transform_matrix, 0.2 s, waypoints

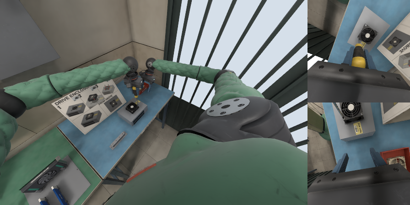R 679 -401 164, -11 41 -91, 96 28 1, 66. L 608 -271 256, -1 0 -100, 84 55 -1, 29. Base. Head -38 50. Camera 125 -55 767, 50 -39 -77, -62 -79 0
right matrix: -0.261 0.959 -0.108 0.679 0.867 0.282 0.411 -0.401 0.425 0.013 -0.905 0.164; gripper: 0.066
left matrix: -0.547 0.837 -0.008 0.608 0.837 0.547 0.003 -0.271 0.007 -0.005 -1.000 0.256; gripper: 0.029
base: 0.000 0.000 0.000
head: -0.664 0.872

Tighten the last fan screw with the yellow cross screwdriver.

right matrix: -0.261 0.959 -0.108 0.680 0.867 0.282 0.411 -0.401 0.425 0.014 -0.905 0.164
left matrix: -0.546 0.838 -0.004 0.609 0.838 0.546 0.003 -0.270 0.005 -0.002 -1.000 0.259; gripper: 0.000
